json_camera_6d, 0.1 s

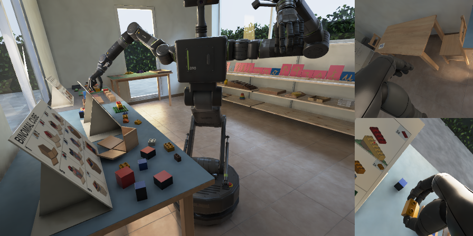R -585 -208 1335, 7 94 34, -82 25 -52, 25, tips 15 26 124, 24 66 125, 6 67 125, -10 43 56, -22 42 51. L 372 -248 660, 6 94 34, 27 -34 90, 96, tips 15 12 123, 21 -106 124, 4 -106 125, -13 -107 122, -28 -104 102. Base. Camera 1146, -6 -94 -34
{"right": {"position": [-0.585, -0.208, 1.335], "rotation": [0.575, 0.246, -0.780, -0.815, 0.251, -0.522], "gripper": 0.025, "thumb": [0.015, 0.026, 0.124], "index": [0.024, 0.066, 0.125], "middle": [0.006, 0.067, 0.125], "ring": [-0.010, 0.043, 0.056], "little": [-0.022, 0.042, 0.051]}, "left": {"position": [0.372, -0.248, 0.660], "rotation": [-0.960, -0.036, 0.277, 0.272, -0.343, 0.899], "gripper": 0.096, "thumb": [0.015, 0.012, 0.123], "index": [0.021, -0.106, 0.124], "middle": [0.004, -0.106, 0.125], "ring": [-0.013, -0.107, 0.122], "little": [-0.028, -0.104, 0.102]}, "base": [0.000, 0.000, 0.000]}

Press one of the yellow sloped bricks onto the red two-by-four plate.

{"right": {"position": [-0.586, -0.207, 1.334], "rotation": [0.576, 0.246, -0.780, -0.815, 0.253, -0.522], "gripper": 0.010, "thumb": [0.019, 0.062, 0.109], "index": [0.021, 0.047, 0.118], "middle": [0.005, 0.049, 0.117], "ring": [-0.011, 0.044, 0.055], "little": [-0.022, 0.042, 0.050]}, "left": {"position": [0.372, -0.247, 0.660], "rotation": [-0.960, -0.034, 0.277, 0.272, -0.343, 0.899], "gripper": 0.096, "thumb": [0.015, 0.012, 0.123], "index": [0.021, -0.106, 0.124], "middle": [0.004, -0.106, 0.125], "ring": [-0.013, -0.107, 0.122], "little": [-0.028, -0.104, 0.102]}, "base": [0.015, 0.044, -0.097]}
